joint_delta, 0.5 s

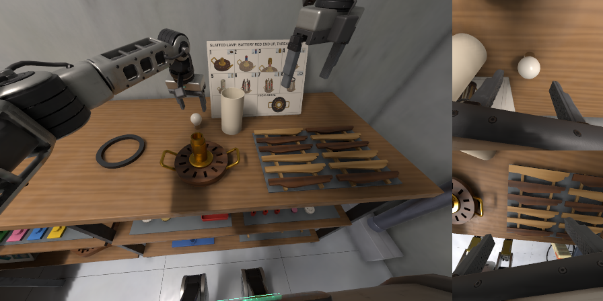R joints 112 43 -90 85 -74 106 -154, 473 -230 272, 0 0 -100, 33 -94 0, 110. L joints 88 9 -82 49 -102 82 24, 627 70 112, 22 -6 -97, 26 96 0, 72. Torso joints 412. Base. Head -5 48. Camera 119 -7 424, 67 -6 -74, -9 -100 0

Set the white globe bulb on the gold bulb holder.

L475483492460492467480500 B500500500
